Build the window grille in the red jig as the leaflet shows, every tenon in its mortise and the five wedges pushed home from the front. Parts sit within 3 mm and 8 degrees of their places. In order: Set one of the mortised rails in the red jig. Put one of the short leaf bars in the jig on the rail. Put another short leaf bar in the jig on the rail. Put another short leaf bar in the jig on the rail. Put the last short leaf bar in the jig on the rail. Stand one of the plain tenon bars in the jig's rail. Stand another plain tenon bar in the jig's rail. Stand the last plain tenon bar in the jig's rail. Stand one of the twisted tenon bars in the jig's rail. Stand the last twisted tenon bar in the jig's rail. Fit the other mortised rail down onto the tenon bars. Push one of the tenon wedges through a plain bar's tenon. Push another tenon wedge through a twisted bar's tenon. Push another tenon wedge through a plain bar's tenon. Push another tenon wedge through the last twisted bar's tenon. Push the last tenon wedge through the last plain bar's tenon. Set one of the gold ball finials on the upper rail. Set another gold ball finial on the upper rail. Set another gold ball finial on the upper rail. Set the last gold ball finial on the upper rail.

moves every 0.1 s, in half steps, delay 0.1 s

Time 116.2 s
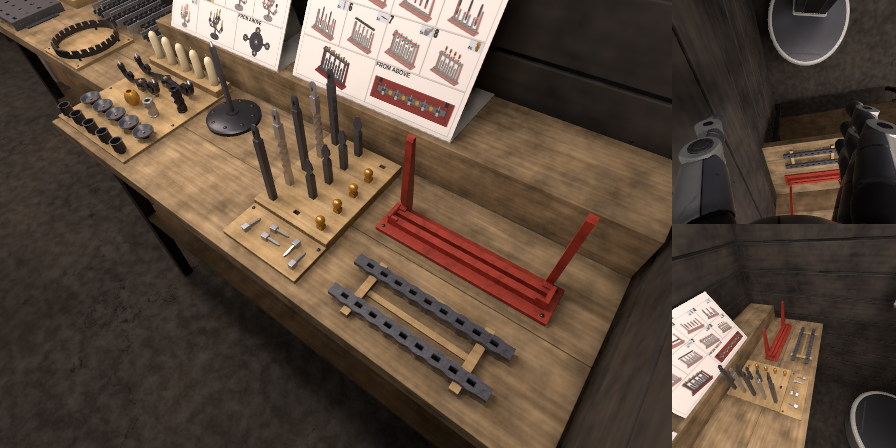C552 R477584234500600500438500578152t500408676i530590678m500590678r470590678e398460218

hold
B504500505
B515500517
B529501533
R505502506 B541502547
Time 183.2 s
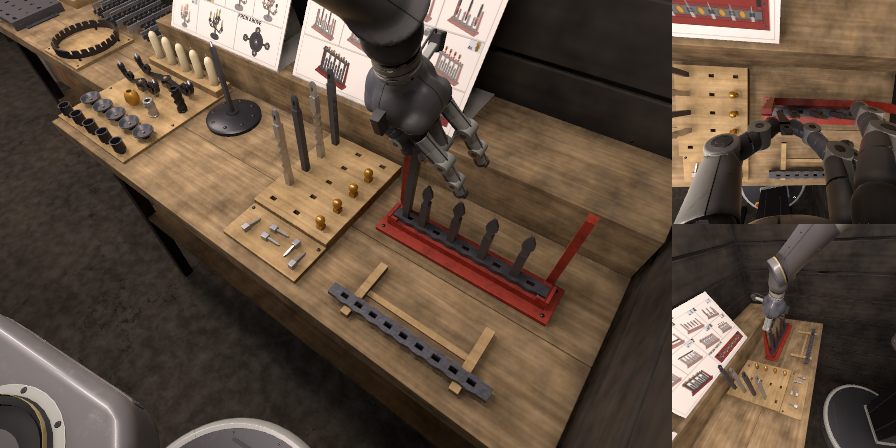C552 R527614375523595521577496436007t500483675i530595676m500514677r470594676e437494324

R499492498
hold
hold
hold
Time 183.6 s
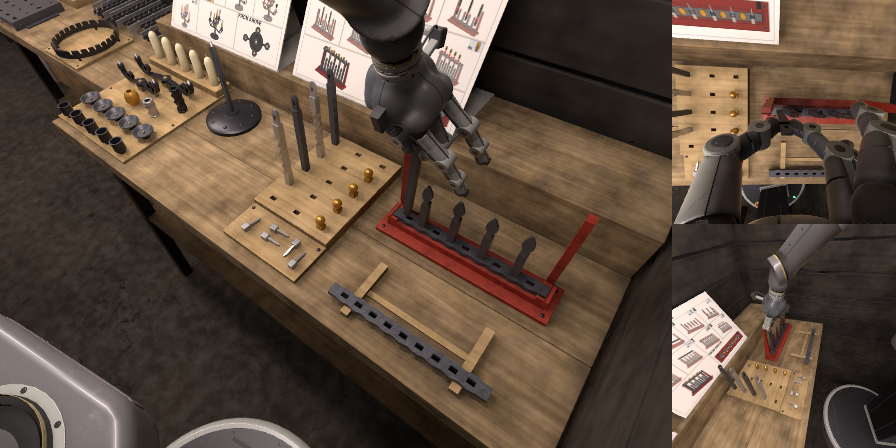C552 R527613375523595521577496436007t500483675i530595676m500514677r470594676e437494323

R500498500500500497500
R504500499t500522490m500464479
R504504499500502497500
R503508498
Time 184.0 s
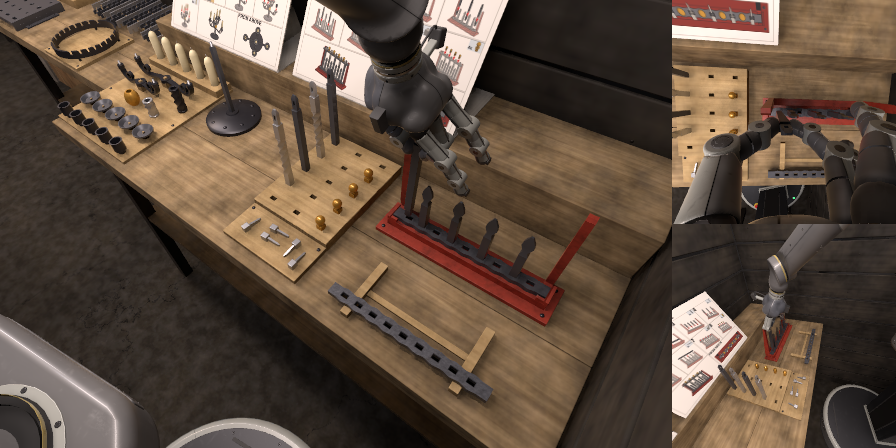C552 R527613375524595521577495436007t500483675i530595676m500514677r470594676e437494323

R499510498
R500510500499500498500
R500508500
R498508501
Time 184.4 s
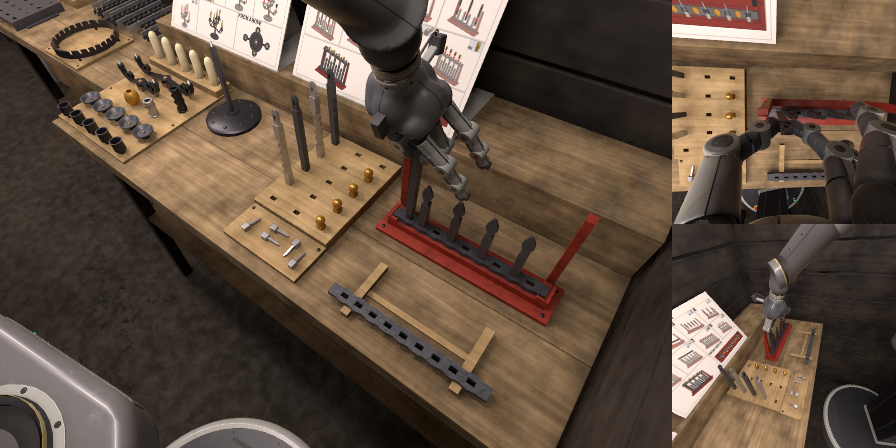C552 R528615375525595520576494436007t500483675i530595676m500514677r470594676e437495325

R497508500
R497508500500500497500
R497508500
R496510501499500498500
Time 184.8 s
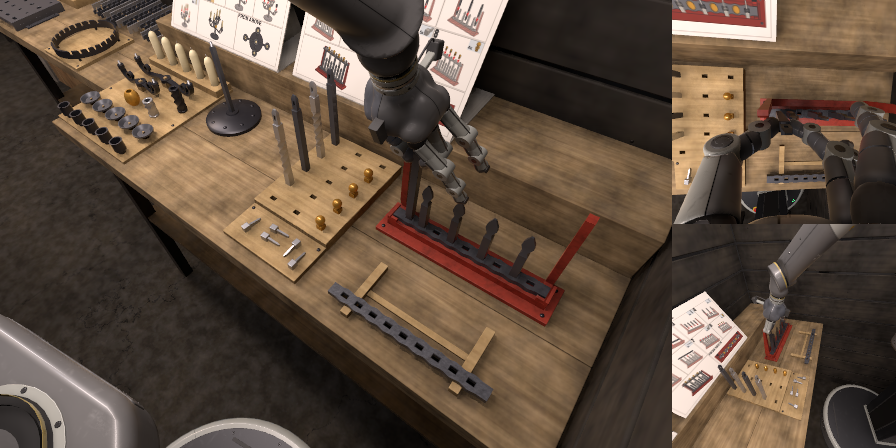C552 R527617375526594520576493436007t500483675i530595676m500514677r470594676e437496325

R497510500499500498500
R498508501
R497506500
hold
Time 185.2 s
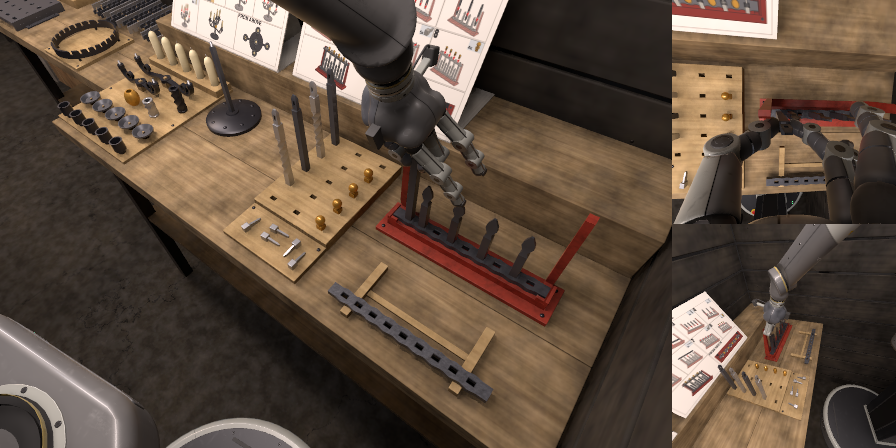C552 R527620375527594520576492436007t500483675i530595676m500514677r470594676e437497326

R500498500
hold
hold
hold
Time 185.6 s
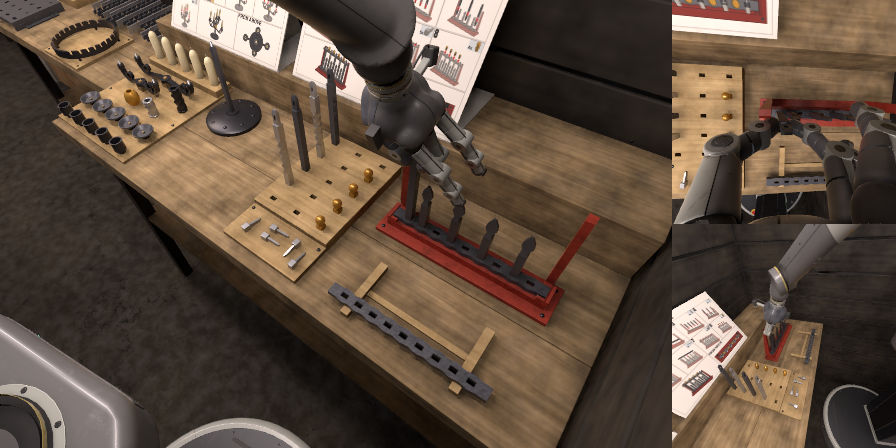C552 R527620375527594520576492436007t500483675i530595676m500514677r470594676e437497326

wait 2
Rt500516493m500474487
R499498498t500505498m500492497
R499496498t500499500m500501500
R500492500t500498500m500502500
R500482500t500497500m500503500
R500468500t500496500i500502499m500504500r500502499
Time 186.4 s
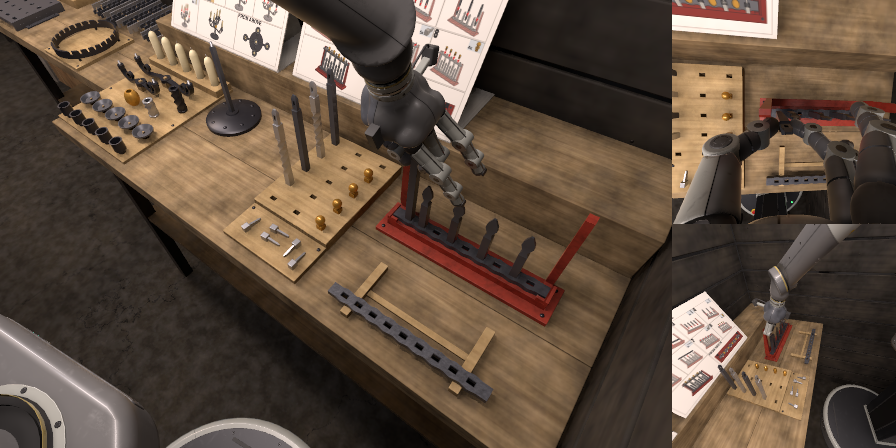C552 R527619375527594520576492436012t500481676i530595676m500516678r470594676e436496326

R499446498t500493500i500515492m500506500r500515492
R497426502t500495500i500517491r500520489
R484420515i500516490r500520488
R468430530i500515489r500517488
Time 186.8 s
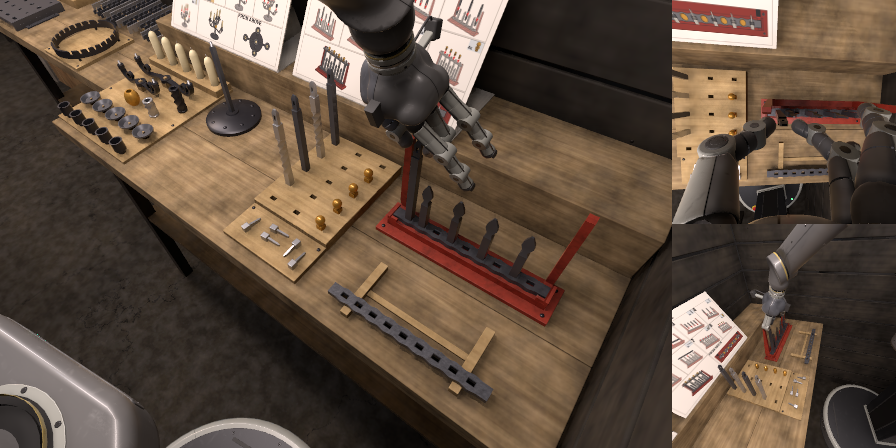C552 R527607375527594520576492436022t500476676i530606670m500521678r470606670e433492322

R443460547498500501500i500513490r500511491
R424488559500500503500i500509493r500508494
R417502569i500505496
R418504571i500503498
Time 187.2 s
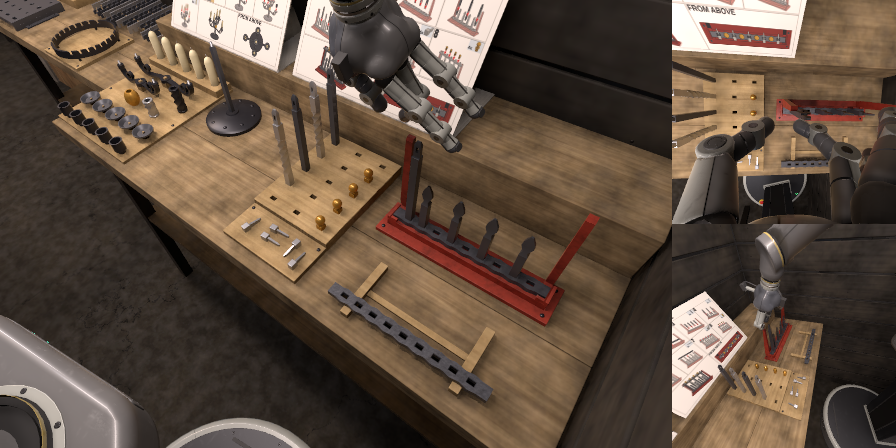C552 R515598384526594520576493436025t500475676i530622659m500523678r470622659e423490320

R415506570500500503500
R411504568
R412506565
R413506564501498502500
